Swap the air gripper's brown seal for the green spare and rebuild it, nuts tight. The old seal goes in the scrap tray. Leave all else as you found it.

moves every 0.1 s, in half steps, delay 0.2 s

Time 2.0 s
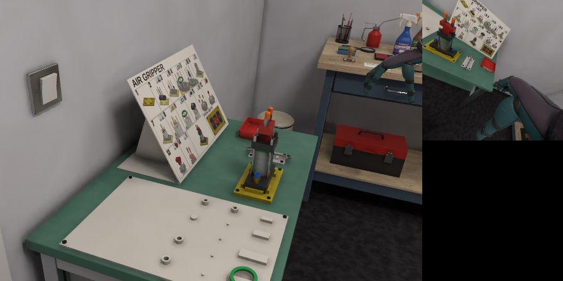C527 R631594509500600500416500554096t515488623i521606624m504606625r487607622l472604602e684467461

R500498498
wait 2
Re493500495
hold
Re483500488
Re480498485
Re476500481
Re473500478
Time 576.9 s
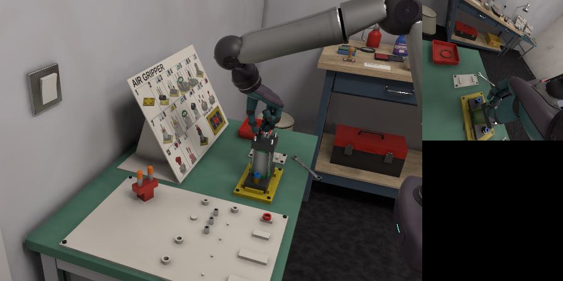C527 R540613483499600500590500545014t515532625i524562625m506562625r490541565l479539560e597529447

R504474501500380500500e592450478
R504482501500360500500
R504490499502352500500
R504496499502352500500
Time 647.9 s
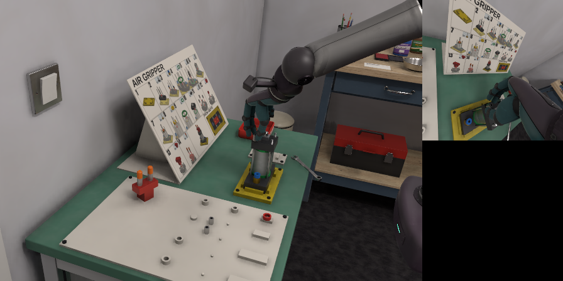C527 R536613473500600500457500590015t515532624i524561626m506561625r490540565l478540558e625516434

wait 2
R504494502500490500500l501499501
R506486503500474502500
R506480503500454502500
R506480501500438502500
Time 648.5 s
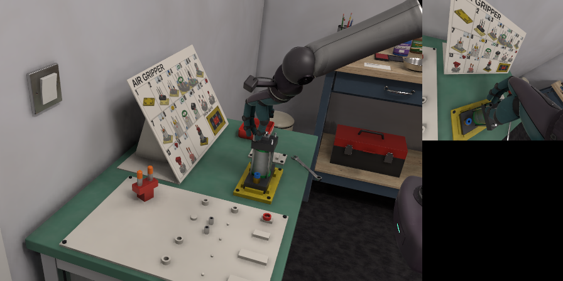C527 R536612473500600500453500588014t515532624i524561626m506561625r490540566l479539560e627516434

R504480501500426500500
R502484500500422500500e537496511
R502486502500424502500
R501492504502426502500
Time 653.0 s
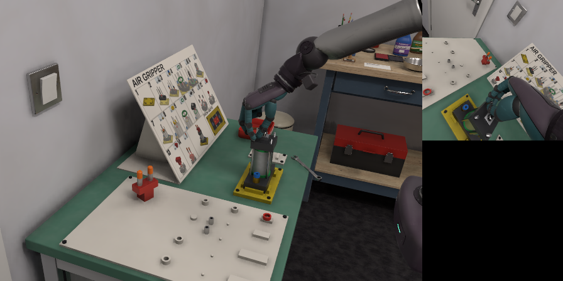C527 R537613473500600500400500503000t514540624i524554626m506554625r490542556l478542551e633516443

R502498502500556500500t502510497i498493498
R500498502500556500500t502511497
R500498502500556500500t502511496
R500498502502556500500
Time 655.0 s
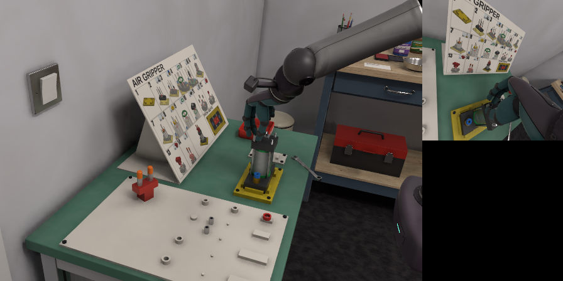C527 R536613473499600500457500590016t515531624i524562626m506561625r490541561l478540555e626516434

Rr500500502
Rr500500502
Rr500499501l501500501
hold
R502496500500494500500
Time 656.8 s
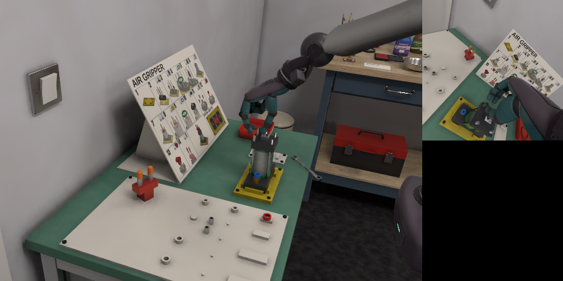C527 R537609473502600500402502520014t515532624i524562626m506561625r490540566l479539559e634516440

R500498500498382504500
R498498502498366502500
R500498502498356502500e445552632
R502498502498352502500
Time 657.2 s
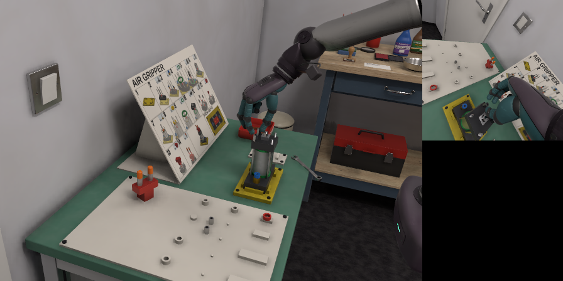C527 R536609473501600501407501464014t515532624i524562626m506561625r490540566l479539559e630518452

R503500504498350502500
R503508504498348500500
R502516502500350498500
R502524502500366498500
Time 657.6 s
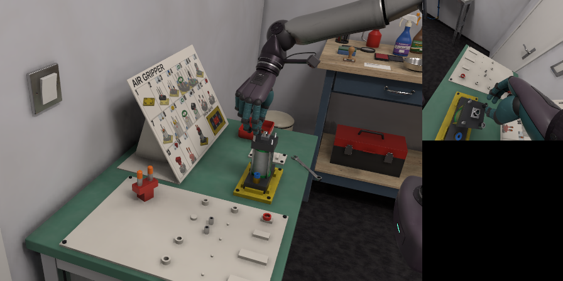C527 R536608473499600500461500408014t515532624i524562626m506561625r490540566l479539559e619529472

R502528500500386498500
R502522500500422498500
hold
hold
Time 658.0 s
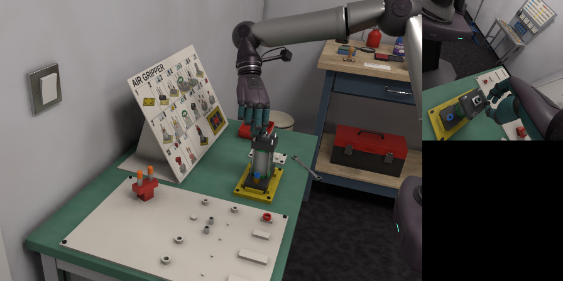C527 R536612473499600499531500405014t515532624i524562626m506561625r490540566l479539559e606539479

hold
hold
hold
Rt500505500i500494500m500495500
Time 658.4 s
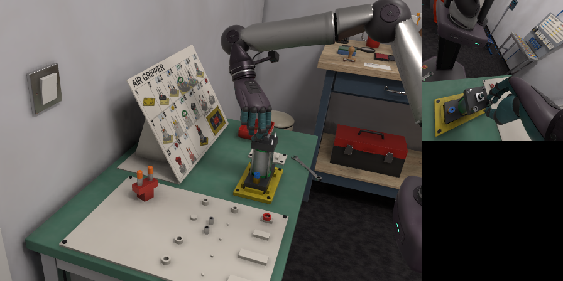C527 R536613473500600499543500410014t515532624i524562626m506561625r490540566l479539559e604541479

hold
Ri500494500m500495500
Rt500504500i499499499m500495500
Rt500504500m500500499
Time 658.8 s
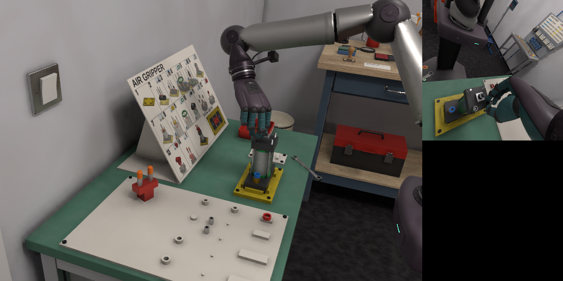C527 R536613473500600500543500410006t515537624i524558626m506557626r490540566l479539559e604541479

Rt500504500m500500499
R502500500500520500500t500501500i500498500m500498499
R502500498502560500500t500504498i500495499m500494499l500500499
R504500499502602500500t501506497i499494498m500493498r500500497l501500497
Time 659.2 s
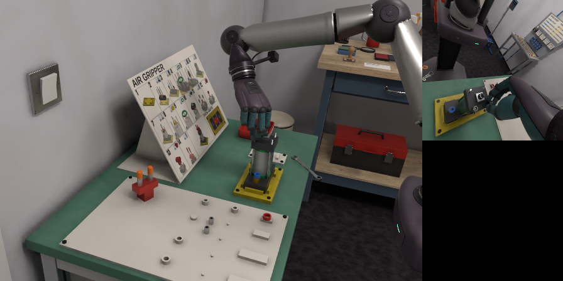C527 R536613473500600500541500409004t515539625i524559626m506557625r490540566l479539559e604540479

R504500499502628500500t501507497m500495498
R504498501500640500500t501508498i499495499r500500497
R502498498500644502500t501510497i499495499r500500497l501501497
R502498500500644502500m500497499
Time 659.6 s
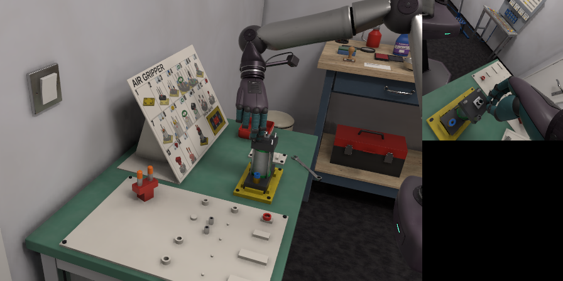C527 R536614473501600501481501402001t515539624i524556625m506553625r490540563l479539557e616532475

R502498500500640502500r500500497
R502500500500628502500t501512496r500500497l500500498
R502500500500614502500t501513495i499495498m500496498l500500498
R502498500502598502500t501512496r500501498
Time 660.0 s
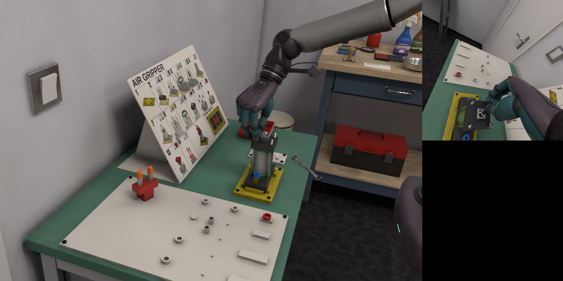C527 R536613473501600500418501442000t515539624i524556625m506553625r490540560l479540554e627521460

R502498500502584502500t504512496r500501498l500501499
R500498500502572502500t506511496l500501499
R500498500502564502500
R500498498502558502500t507511497i498494498r499501499l500501499
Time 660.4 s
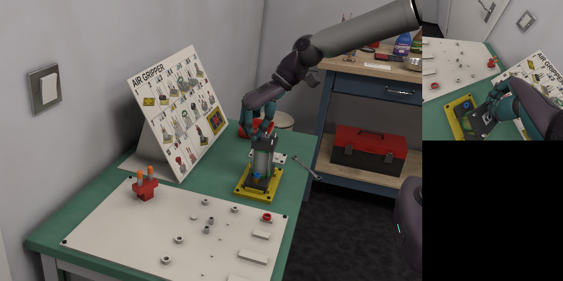C527 R537613473501600500401501489000t512540624i525556625m507553625r491541557l479541552e632517447

R500498498502554502500
R500498498502554500500
R498498498500554500500i498493497r500502499
R498500498500554500500
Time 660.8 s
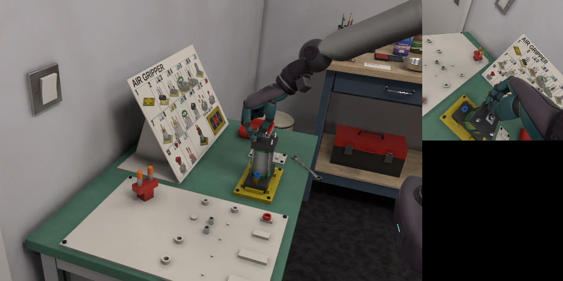C527 R537613473501600500402501521000t512541624i525556626m506550623r490541556l478542551e633516440

R498500498500554500500t509510497
R498500498502554500500
R498500498502554500500
R498498498502554500500m499498499
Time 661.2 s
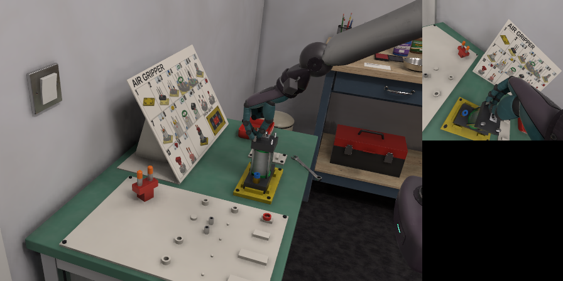C527 R537613473501600499413501549000t510543623i525555625m506550623r490543556l478542551e633516436

R496498499502556500500
R496498499502558500500
R496498499502560500500t507506498i498495498
R498500498502566500500
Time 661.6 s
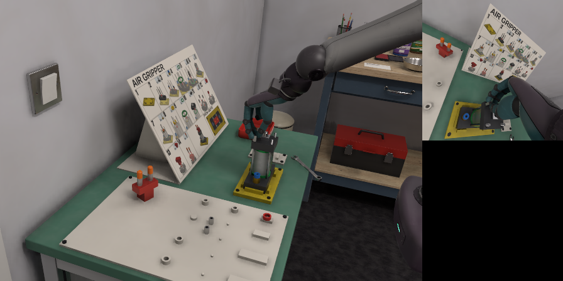C527 R537613473500600499431501572000t508545622i524555625m506552625r490543556l478542551e631516434

R498500498502574498500i498495499
R497500496502570498500
R497500496504548499500
R497500496502526498500t507507498
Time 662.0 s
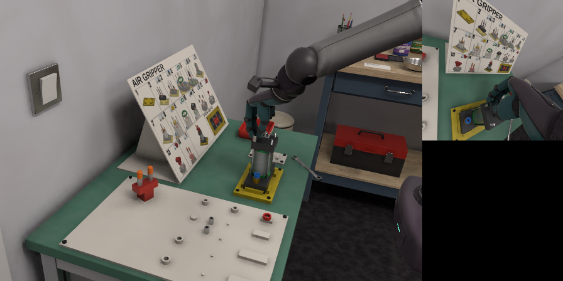C527 R537613473500600499462501593000t509544622i523554625m506554625r490543556l478542551e625517434

hold
hold
hold
hold
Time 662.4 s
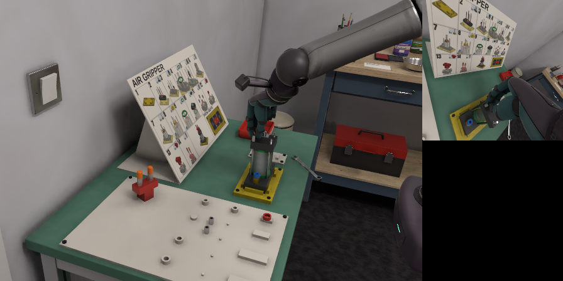C527 R537613473500600500473500596000t509544622i523554625m506554625r490543556l478542551e622517434

R502500500500500500500
hold
Rm500493497
hold
R498498498
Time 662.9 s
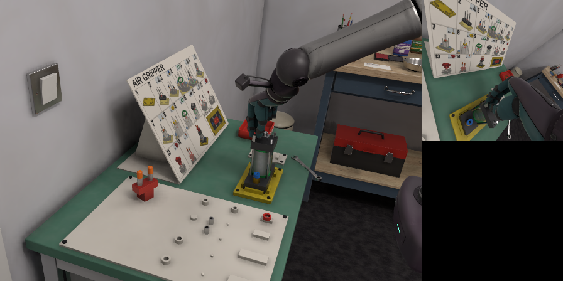C527 R537613473500600500474500597000t509544622i523554625m506554626r490543556l478542551e623517434

Rt505505499i499497499m500495498
Rt502502499i500499499m500498499
Rt500499500i500501500m500501500
Rt500496500i500503500m499504500
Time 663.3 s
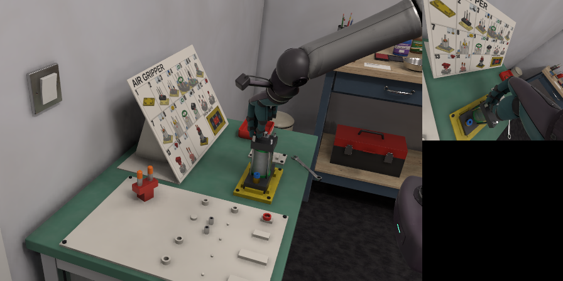C527 R537613473500600500474500597000t509544622i523555625m506554626r490543556l478542551e623517434

Rt501494500i500505500m499506500
Rt505490502i500506500m500506500r500498504l500499504
Rt508489502i500504500m501504499r500499504l500499503
Rt510491502r500498507l501498506
